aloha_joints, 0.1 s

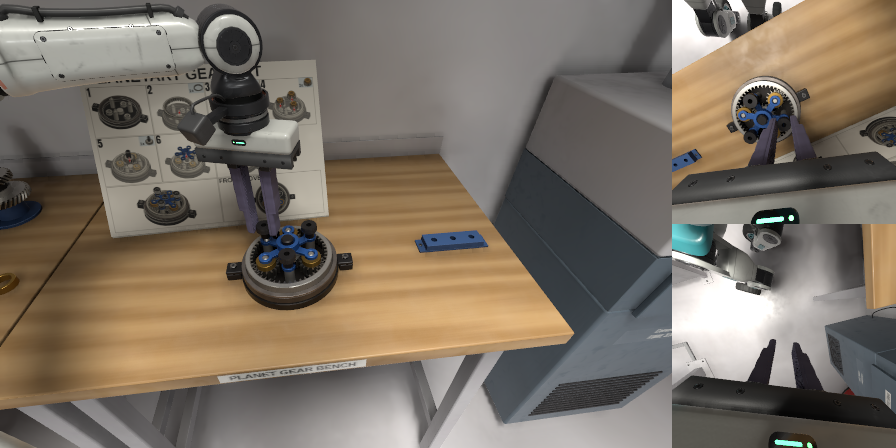R joints -42 102 63 133 -69 98 -42, 302 -312 968, 0 0 -100, 99 10 0, 30. L joints 116 53 -110 99 105 -89 55, 468 287 941, 0 0 -100, -22 98 0, 24. Torso joints 294. Base. Head 22 40. Camera 149 32 1273, 71 29 -65, 38 -93 0
[2.018, 0.924, -1.914, 1.721, 1.837, -1.553, 0.966, 0.19, -0.729, 1.789, 1.100, 2.313, -1.210, 1.717, -0.728, 0.24, 0.294, 0.000, 0.000, 0.000, 0.387, 0.702]

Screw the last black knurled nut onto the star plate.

[1.989, 0.929, -1.884, 1.722, 1.820, -1.562, 0.701, 0.01, -0.729, 1.789, 1.100, 2.313, -1.210, 1.717, -0.728, 0.24, 0.294, 0.000, 0.000, 0.000, 0.386, 0.702]
